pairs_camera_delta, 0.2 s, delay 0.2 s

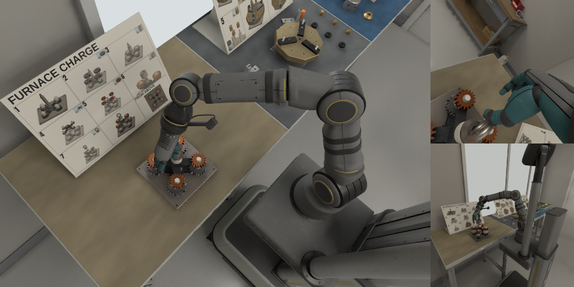R -123 46 780, -11 40 91, -50 77 -40, 23, tips 19 16 104, 13 67 105, 5 36 62. Base. Camera 912, 10 -40 -91

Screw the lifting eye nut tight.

position x=-3 y=-16 z=+9 rotation rx=-0.1 ry=+0.8 rz=+1.5 grip=+2 thumb thumb_x=-10 thumb_y=-3 thumb_z=+0 index index_x=+0 index_y=+1 index_z=+0 middle middle_x=+0 middle_y=+0 middle_z=+0 | base forward=+0 left=+0 turn_left=+0.0
